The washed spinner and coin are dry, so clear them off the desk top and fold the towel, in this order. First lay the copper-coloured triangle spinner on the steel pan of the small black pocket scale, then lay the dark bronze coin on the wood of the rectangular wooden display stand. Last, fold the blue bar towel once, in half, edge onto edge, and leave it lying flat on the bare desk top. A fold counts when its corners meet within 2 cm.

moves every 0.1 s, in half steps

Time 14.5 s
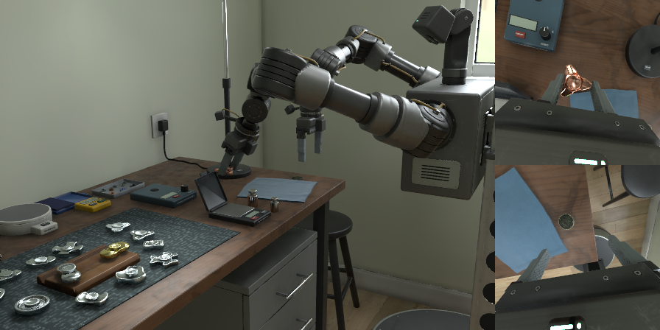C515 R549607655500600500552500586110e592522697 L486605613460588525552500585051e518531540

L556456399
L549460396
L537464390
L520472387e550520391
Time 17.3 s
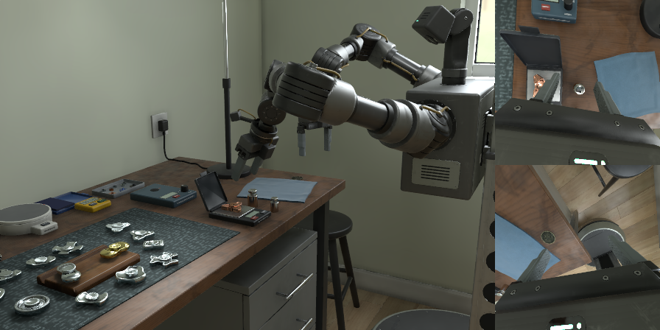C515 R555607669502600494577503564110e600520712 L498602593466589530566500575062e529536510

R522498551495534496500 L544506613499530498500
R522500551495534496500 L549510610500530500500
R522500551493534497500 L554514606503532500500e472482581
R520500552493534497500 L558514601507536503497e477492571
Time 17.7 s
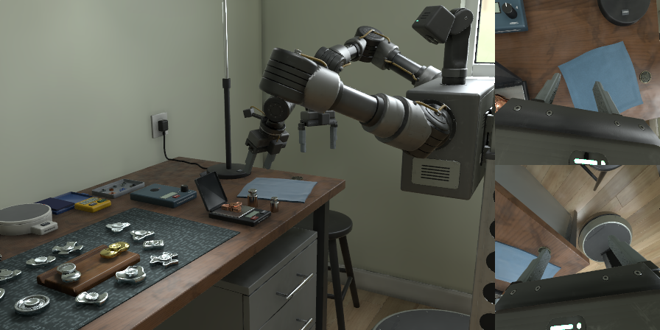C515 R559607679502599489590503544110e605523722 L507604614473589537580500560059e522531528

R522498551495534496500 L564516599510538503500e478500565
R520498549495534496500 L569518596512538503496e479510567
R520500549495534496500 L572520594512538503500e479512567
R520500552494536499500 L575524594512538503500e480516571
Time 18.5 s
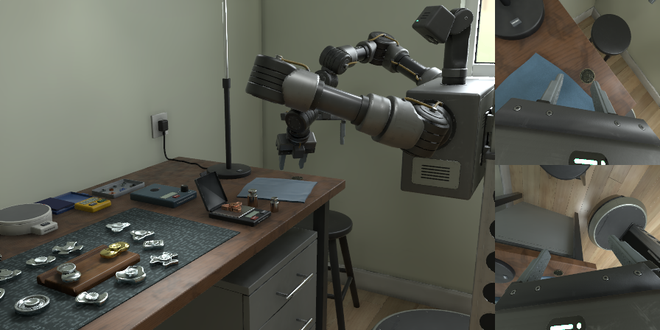C515 R567606698499598482600501499110e621527740 L535613650492582556599500515052e515535557

R516500540496528498500 L540536550506516501500
R512500531496520498500 L525532531
R506498515499512498500 L510520515
hold
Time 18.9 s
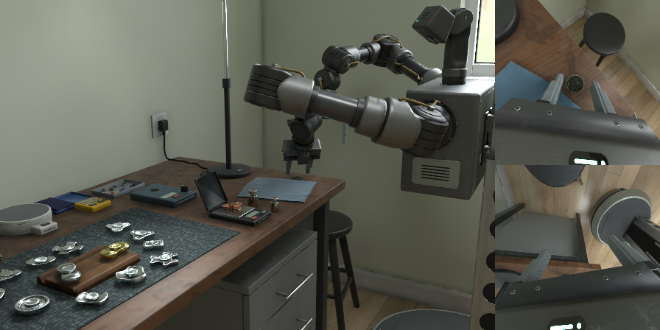C515 R569606704497598480599500487110e626529745 L539619656494581558599500510052e513541566

hold
hold
hold
L500504503
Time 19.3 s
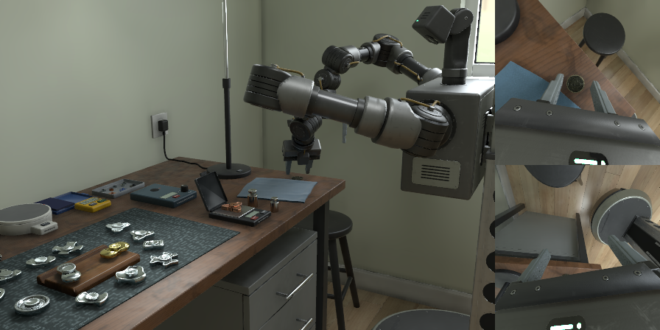C515 R569606704497598480599500487110e626529745 L539619656494581558599500510052e513541566

L497512507
L497518507e499510513
L498522504e499510508
L500518503
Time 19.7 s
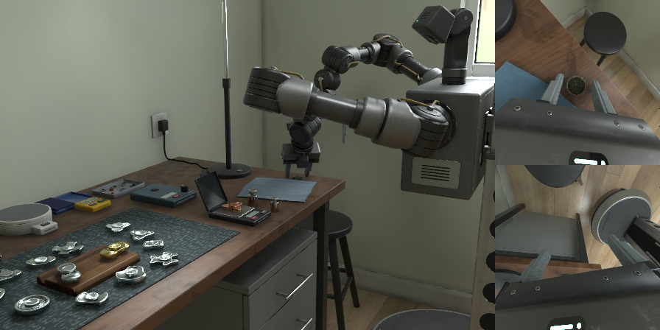C515 R569606704497598480599500487110e626529745 L539622657494581558599500510052e513542567

L501514502
hold
L500506500
hold
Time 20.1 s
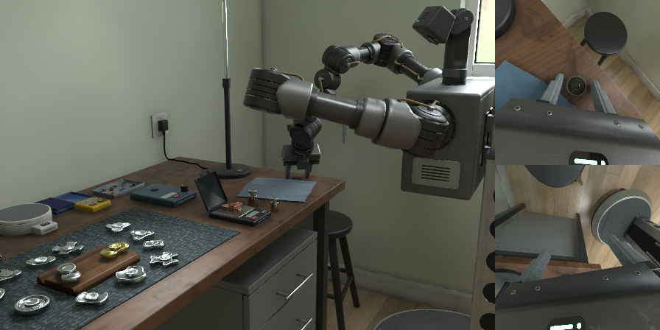C515 R569606704497598480599500487110e626529745 L539623657494581558599500510052e512543567

L500506500500500500497
L500506500499500498497
L500506500499500498497
hold
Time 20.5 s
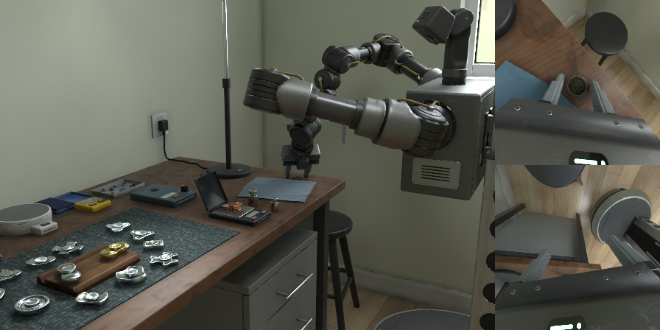C515 R569606704497598480599500487110e626529745 L539623657493581558599500511050e512543567

L503506500499500498497
hold
L503506500499500498497
hold
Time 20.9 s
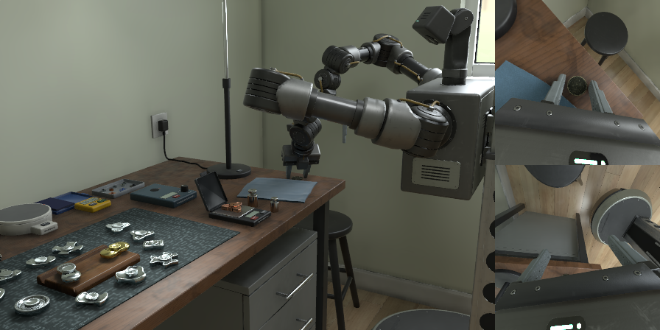C515 R569606704497598480599500487110e626529745 L539623657493581558599501511045e513543568

L503506500499502498497
hold
L503506500499500498497
hold
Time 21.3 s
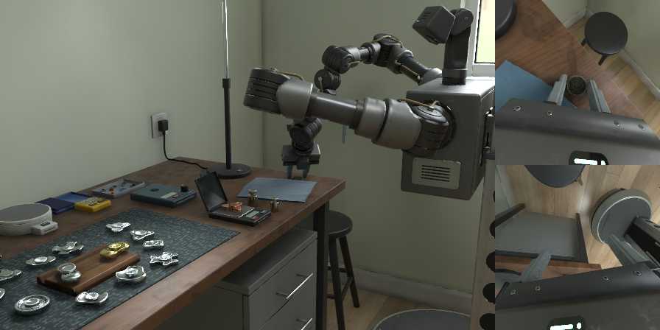C515 R569606704497598480599500487110e626529745 L539623657493581558599500511040e513543567

L501506502499500498497
hold
L501506502499502498497
hold
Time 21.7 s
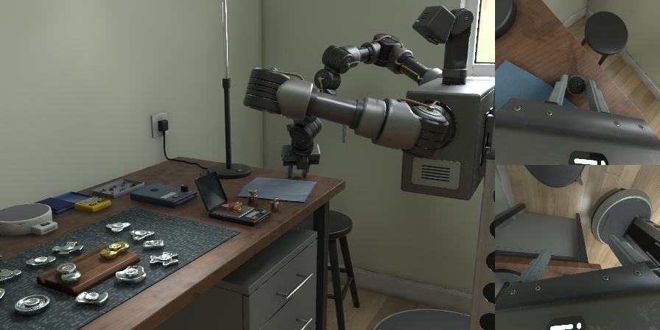C515 R569606704497598480599500487110e626529745 L539623657493581558599500510037e513543567

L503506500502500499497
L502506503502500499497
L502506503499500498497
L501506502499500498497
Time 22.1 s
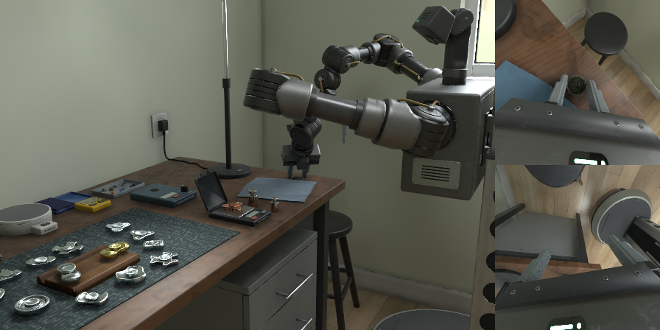C515 R569606704497598480599500487110e626529745 L539623657493581558599500511037e512543567

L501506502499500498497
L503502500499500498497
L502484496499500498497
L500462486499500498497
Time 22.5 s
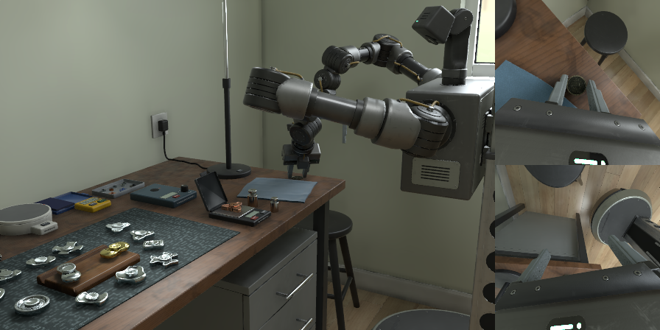C515 R569606704498598480599500487110e626529745 L539621657494581558599500511037e513543567

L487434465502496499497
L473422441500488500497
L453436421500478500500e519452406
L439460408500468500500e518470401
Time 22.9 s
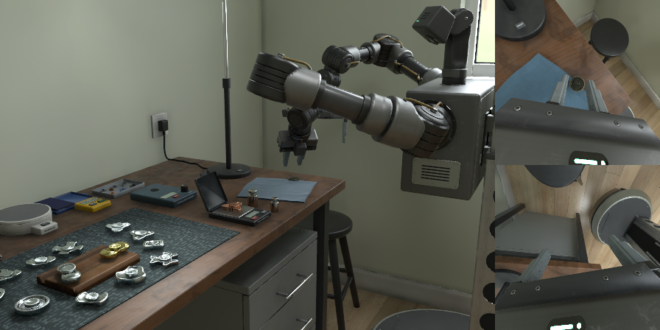C515 R569606704497598480599500487110e626529745 L533609645488581557598500520034e515534554

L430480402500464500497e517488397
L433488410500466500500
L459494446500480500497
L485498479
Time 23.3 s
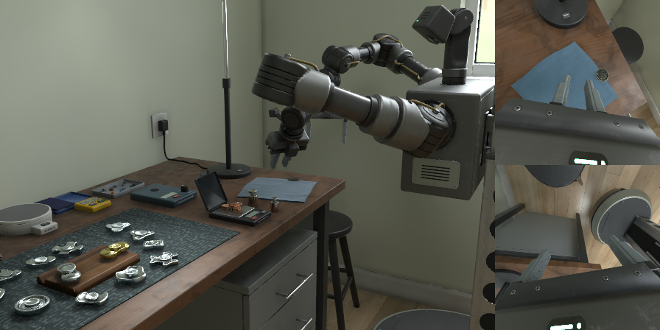C515 R569606703497598480599500487110e626529745 L522606631478581555593499537028e518533537

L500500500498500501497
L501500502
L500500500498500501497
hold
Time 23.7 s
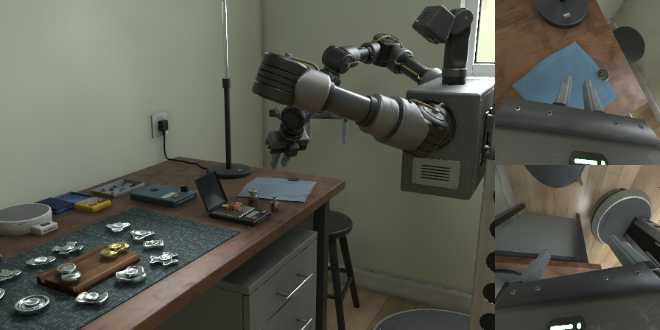C515 R569606704497598480599500487110e626529745 L522606631478581554593500538022e518533537

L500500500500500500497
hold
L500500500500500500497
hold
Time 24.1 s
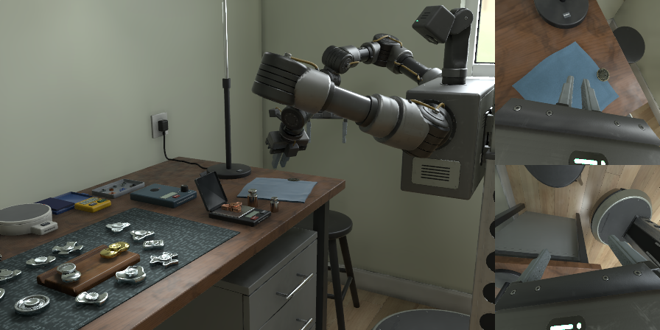C515 R569606704497598480599500487110e626529745 L522606631478581554593500538016e518533537

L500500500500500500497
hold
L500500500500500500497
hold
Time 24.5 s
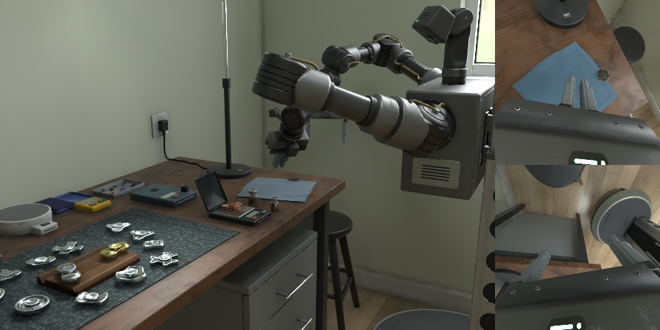C515 R569606704497598480599500487110e626529745 L522606631478581554593500538010e518533537

L500500500500500500497
hold
L501500502500502500517
L505504507500508500500
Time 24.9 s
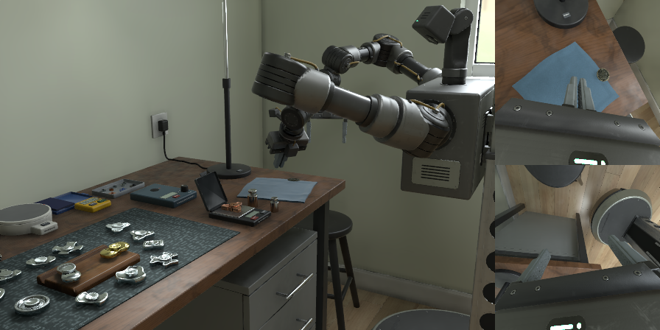C515 R569606704497598480599500487110e626529745 L522606631478581555593500537005e518533537

L510508515500516500521
L518512522500528500500
L521516529500536500506
L523518533500538500500
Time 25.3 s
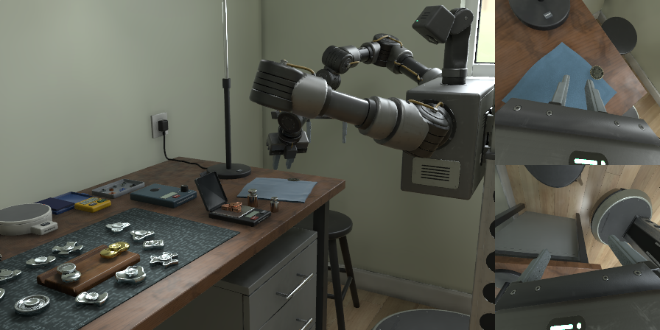C515 R569606704497598480599500487110e626529745 L526609635489581557598500519030e517537538

L526518533502540499505
L526518533502540499500
L525520531500540500504
L525520531501540502500e491514529
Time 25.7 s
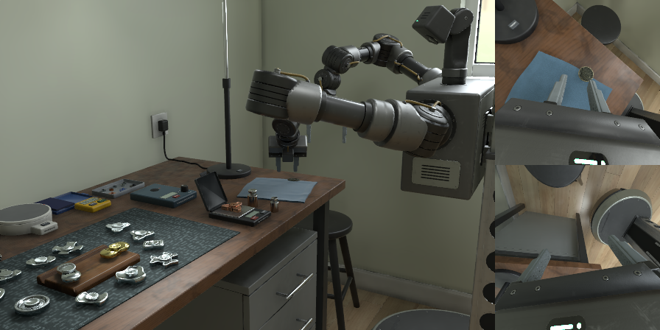C515 R569606704497598480599500487110e626529745 L530613642505581558600500492039e514542542

L525518531503538500505
L524518530502538499500
L523518528500536500500
L518514522500530500500
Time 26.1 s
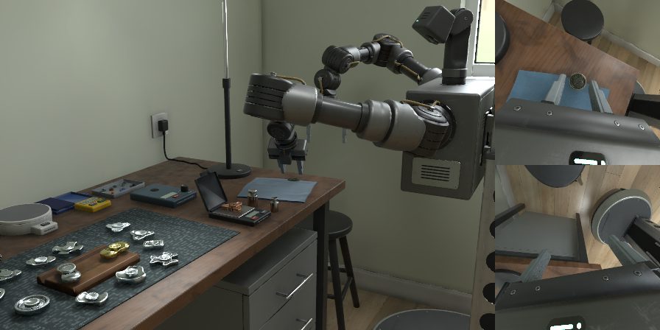C515 R569606704497598480599500487110e626529745 L534616647517581556596500470044e512544548

L513510515500522500500
L507504507
hold
hold
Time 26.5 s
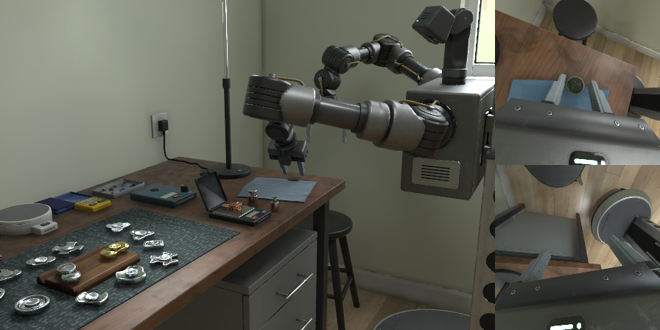C515 R569606704497598480599500487110e626529745 L536617649523581554592500461044e512545551

hold
L501506502
L501512504
L502518506
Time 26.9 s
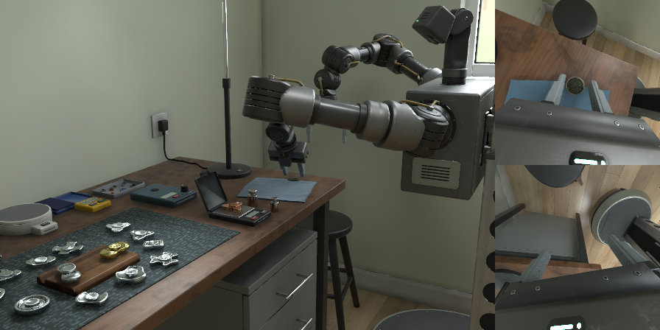C515 R569606704497598480599500487110e626529745 L536618649523581554592500461044e512546551

L501520504
L501516502
L500512500
hold
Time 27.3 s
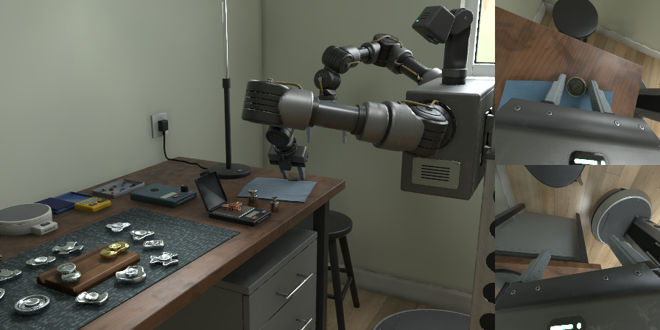C515 R569606704497598480599500487110e626529745 L537622650523581554592500461044e511548552

hold
hold
L500500500500500500496
hold
